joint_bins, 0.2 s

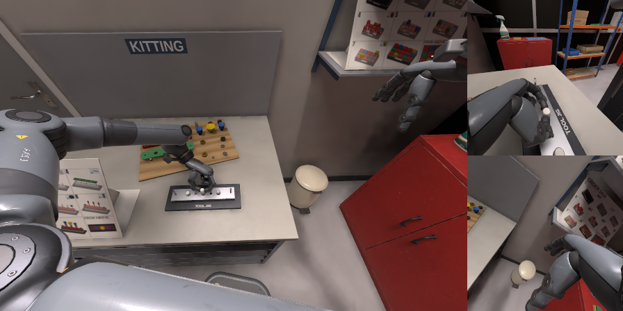R joints 53 105 -31 130 88 -70 50, 521 -295 1266, 0 0 -100, 100 0 0, 96, tips 17 -13 122, 29 106 123, 6 107 125, -18 107 121. L joints 67 65 -94 90 147 -61 -59, 419 185 901, -59 -12 -80, -20 98 0, 3, tips 17 -31 108, 25 -58 109, 6 -44 68, -13 -41 60. Torso joints 750. Base. Head 10 50. Camera 126 13 1500, 63 11 -77, 17 -98 0

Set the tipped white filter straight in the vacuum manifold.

129 128 128 128 129 127 128 255 128 128 128 128 128 128 128 128 128 128 128 128 118 128 139 128 120 126 132 1 128 128 128 128 128 128 128 128 128 128 128 128 127 128 128 128 128 128
